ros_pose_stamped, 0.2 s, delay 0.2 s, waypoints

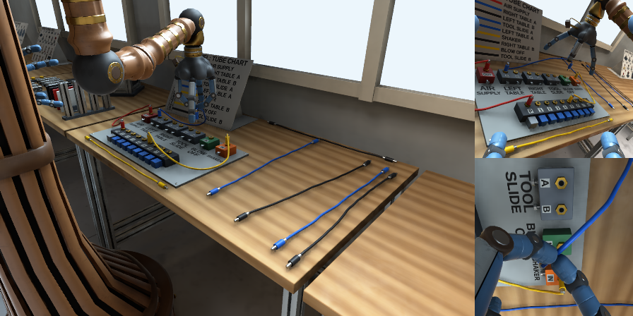R 473 -88 144, 1 0 -100, 70 -72 0, 0, tips 0 -9 166, 121 0 175, 0 9 166, -121 0 174. L 122 297 244, 84 -55 2, -19 -26 95, 195, tips 0 110 179, 110 0 179, 0 -109 179, -109 0 179. Camera -220 -1006 505, 63 64 -44, 72 -70 0
right_pose: {position: {x: 0.4725, y: -0.0882, z: 0.1442}, orientation: {x: 0.926, y: 0.376, z: 0.003, w: 0.001}}
right_gripper: {position: 0.0000}
right_thumb: {thumb_x: 0.0000, thumb_y: -0.0087, thumb_z: 0.1656}
right_index: {index_x: 0.1206, index_y: 0.0002, index_z: 0.1748}
right_middle: {middle_x: 0.0003, middle_y: 0.0094, middle_z: 0.1656}
right_ring: {ring_x: -0.1205, ring_y: 0.0001, ring_z: 0.1743}
left_pose: {position: {x: 0.1224, y: 0.2972, z: 0.2442}, orientation: {x: 0.663, y: 0.228, z: 0.437, w: 0.563}}
left_gripper: {position: 0.1954}
left_thumb: {thumb_x: 0.0000, thumb_y: 0.1098, thumb_z: 0.1786}
left_index: {index_x: 0.1101, index_y: 0.0000, index_z: 0.1786}
left_middle: {middle_x: 0.0000, middle_y: -0.1094, middle_z: 0.1794}
left_ring: {ring_x: -0.1093, ring_y: 0.0000, ring_z: 0.1793}

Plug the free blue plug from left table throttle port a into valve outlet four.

right_pose: {position: {x: 0.4259, y: -0.0639, z: 0.1416}, orientation: {x: 0.945, y: 0.327, z: -0.001, w: 0.003}}
right_thumb: {thumb_x: 0.0000, thumb_y: -0.0019, thumb_z: 0.1603}
right_index: {index_x: 0.1219, index_y: 0.0004, index_z: 0.1736}
right_middle: {middle_x: 0.0000, middle_y: 0.0003, middle_z: 0.1594}
right_ring: {ring_x: -0.1206, ring_y: 0.0001, ring_z: 0.1742}
left_pose: {position: {x: 0.1229, y: 0.2975, z: 0.2440}, orientation: {x: 0.664, y: 0.228, z: 0.437, w: 0.563}}
left_thumb: {thumb_x: 0.0000, thumb_y: 0.1103, thumb_z: 0.1787}
left_index: {index_x: 0.1098, index_y: 0.0000, index_z: 0.1794}
left_middle: {middle_x: 0.0000, middle_y: -0.1098, middle_z: 0.1792}
left_ring: {ring_x: -0.1099, ring_y: 0.0000, ring_z: 0.1795}
